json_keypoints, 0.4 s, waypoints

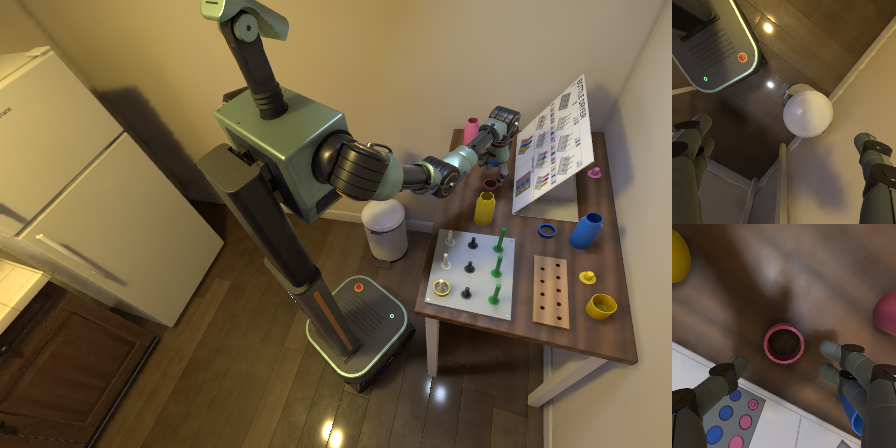R 630 -255 63, 0 0 -100, 44 90 0, 65, tips 0 -42 145, 12 40 147, -12 40 147. L 345 258 37, 0 0 -100, 50 87 -1, 126, tips 0 75 145, 12 -74 147, -12 -74 147. Base. Camera -219 -645 994, 28 57 -77, 72 -66 -23
{"right": {"points": [630.3, -255.4, 182.9, 611.3, -293.6, 62.9, 648.7, -217.1, 62.9], "thumb": [0.0, -41.9, 145.3], "index": [11.5, 40.3, 146.9], "middle": [-11.5, 40.4, 146.5]}, "left": {"points": [345.9, 258.8, 157.2, 381.9, 321.7, 36.9, 309.1, 195.0, 37.6], "thumb": [0.0, 75.1, 145.5], "index": [11.5, -74.0, 146.6], "middle": [-11.5, -74.1, 146.5]}, "base": [0.0, 0.0, 0.000]}

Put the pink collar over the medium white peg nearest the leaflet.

{"right": {"points": [629.1, -257.2, 137.3, 611.0, -294.8, 17.4, 647.6, -219.9, 17.3], "thumb": [0.0, -40.9, 145.3], "index": [11.5, 39.3, 146.9], "middle": [-11.5, 40.1, 146.6]}, "left": {"points": [345.9, 258.8, 157.1, 381.8, 321.6, 36.7, 309.1, 195.0, 37.4]}, "base": [0.1, 0.0, 0.000]}
